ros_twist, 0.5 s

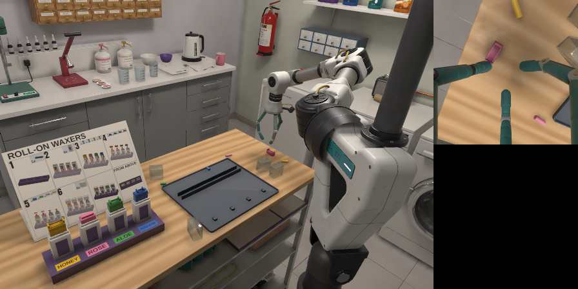R -52 -778 95, 0 1 -100, 85 53 1, 46, tips 0 -30 199, 25 15 199, -25 15 199. Base. Camera 395 517 811, -13 -86 -49, -99 11 6

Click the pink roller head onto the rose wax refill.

twist: {linear: {x: -0.025, y: -0.017, z: -0.049}, angular: {x: -0.01, y: 0.00, z: -0.03}}
gripper: {position: 0.046}
thumb: {thumb_x: 0.000, thumb_y: 0.000, thumb_z: 0.000}
index: {index_x: 0.000, index_y: 0.000, index_z: 0.000}
middle: {middle_x: 0.000, middle_y: 0.000, middle_z: 0.000}
cmd_vel: {linear: {x: 0.000, y: 0.000}, angular: {z: 0.000}}
